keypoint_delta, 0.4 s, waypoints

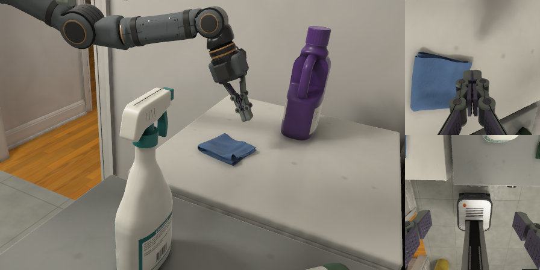R -150 73 565, 0 100 0, -44 0 -90, 106. L 130 338 823, 43 89 -15, 80 -45 -39, 0. Camera 432, 3 44 90, 100 -7 0

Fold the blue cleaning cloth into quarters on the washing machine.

R500500500500500500500500500 L473464523508502498440522530
